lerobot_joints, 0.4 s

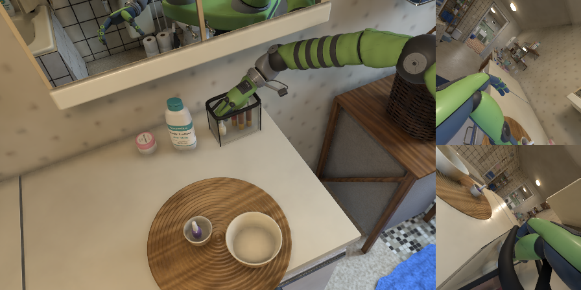R joints 23 58 1 51 -129 -55 52, 861 -394 942, 49 17 -86, 34 87 36, 8, tips 16 24 147, 15 60 144, 6 33 80. L joints -12 30 -6 147 11 -79 63, 597 140 1051, 78 -58 -22, -60 -80 -4, 118, tips 15 27 141, 23 -110 144, 6 -110 144. Torso joints 481. Camera 540 274 1699, 30 -57 -77, -92 -37 -9
{"right_j1.pos": 23.3, "right_j2.pos": 57.8, "right_j3.pos": 1.0, "right_j4.pos": 51.4, "right_j5.pos": -128.6, "right_j6.pos": -55.0, "right_j7.pos": 52.4, "right_grip.pos": 7, "right_thumb_x.pos": 16.0, "right_thumb_y.pos": 23.5, "right_thumb_z.pos": 146.6, "right_index_x.pos": 15.4, "right_index_y.pos": 59.9, "right_index_z.pos": 143.9, "right_middle_x.pos": 6.2, "right_middle_y.pos": 32.8, "right_middle_z.pos": 80.4, "left_j1.pos": -12.1, "left_j2.pos": 30.2, "left_j3.pos": -5.8, "left_j4.pos": 146.8, "left_j5.pos": 10.6, "left_j6.pos": -78.7, "left_j7.pos": 62.6, "left_grip.pos": 100, "left_thumb_x.pos": 15.1, "left_thumb_y.pos": 27.5, "left_thumb_z.pos": 140.9, "left_index_x.pos": 23.2, "left_index_y.pos": -110.2, "left_index_z.pos": 143.8, "left_middle_x.pos": 6.1, "left_middle_y.pos": -110.3, "left_middle_z.pos": 143.7, "t1.pos": 480.6}

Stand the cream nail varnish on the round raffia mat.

{"right_j1.pos": 23.0, "right_j2.pos": 58.6, "right_j3.pos": 0.4, "right_j4.pos": 50.2, "right_j5.pos": -129.1, "right_j6.pos": -55.3, "right_j7.pos": 52.9, "right_grip.pos": 5, "right_thumb_x.pos": 15.0, "right_thumb_y.pos": 26.5, "right_thumb_z.pos": 146.6, "right_index_x.pos": 15.4, "right_index_y.pos": 56.9, "right_index_z.pos": 143.9, "right_middle_x.pos": 6.4, "right_middle_y.pos": 33.7, "right_middle_z.pos": 80.5, "left_j1.pos": -12.0, "left_j2.pos": 30.2, "left_j3.pos": -5.8, "left_j4.pos": 146.8, "left_j5.pos": 10.5, "left_j6.pos": -78.7, "left_j7.pos": 62.6, "left_grip.pos": 100, "left_thumb_x.pos": 15.1, "left_thumb_y.pos": 27.5, "left_thumb_z.pos": 140.9, "left_index_x.pos": 23.2, "left_index_y.pos": -110.2, "left_index_z.pos": 143.8, "left_middle_x.pos": 6.1, "left_middle_y.pos": -110.3, "left_middle_z.pos": 143.7, "t1.pos": 480.6}
